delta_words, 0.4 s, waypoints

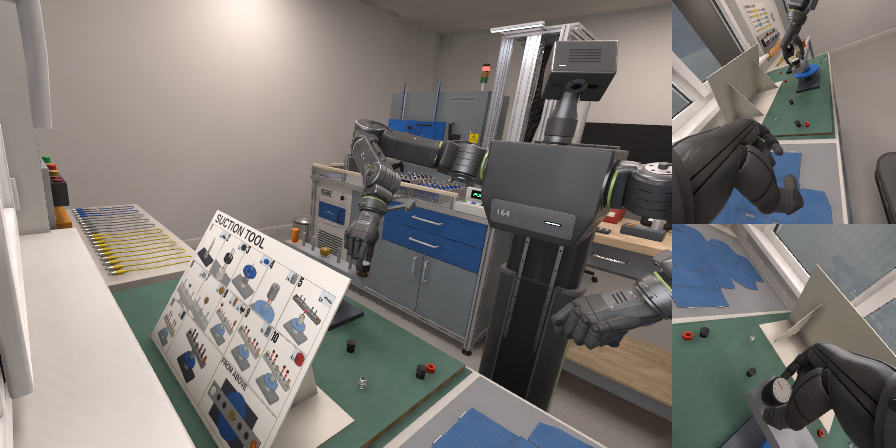R 87 292 734, 1 100 3, -45 3 -89, 25, tips 13 14 105, 12 65 105, 5 36 62, -8 33 55, -18 33 50. L 404 291 471, 5 96 26, 98 0 -22, 17, tips 14 -19 90, 14 -60 92, 5 -37 62, -8 -34 55, -18 -33 50. Base. Camera 1273, 2 27 96, 100 -8 0

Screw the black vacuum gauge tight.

R left 2 up 2 near 2 tipnear 2 ccw 45 open 1t499499500i500501500m500500500r500500499l500500500 L down 1 near 1 tipaway 0 open 1t499500500m500500500r500500500l500500500 B500500500
